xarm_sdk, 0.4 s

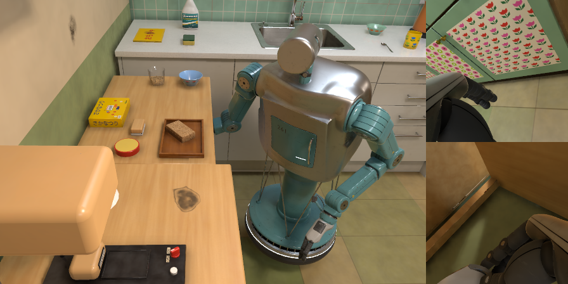R 511 -552 563, 73 -5 -68, 68 -5 73, 3, tips 15 34 125, 25 52 126, 6 52 125. L 290 220 448, 0 0 -100, -100 0 0, 96, tips 15 12 123, 21 -106 124, 4 -106 125. Camera 1169 469 1519, -61 -54 -58, -68 73 3
right.set_servo_cartesian([510.6, -552.4, 563.4, 133.1, -0.3, 86.1])
right.set_gripper_position(23)
right.move_thumb(14.7, 34.0, 125.3)
right.move_index(24.9, 51.7, 126.2)
right.move_middle(6.4, 51.6, 125.3)
left.set_servo_cartesian([290.2, 220.0, 448.3, 179.9, 0.1, -90.0])
left.set_gripper_position(850)
left.move_thumb(15.2, 11.9, 123.1)
left.move_index(21.2, -105.6, 124.3)
left.move_middle(4.1, -106.2, 125.3)

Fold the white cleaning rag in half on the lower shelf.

right.set_servo_cartesian([518.1, -563.4, 558.7, 133.1, -0.2, 86.0])
right.set_gripper_position(0)
right.move_thumb(16.0, 49.7, 120.4)
right.move_index(22.4, 43.4, 122.8)
right.move_middle(5.7, 46.2, 122.5)
left.set_servo_cartesian([290.1, 220.0, 448.3, 179.9, 0.1, -90.0])
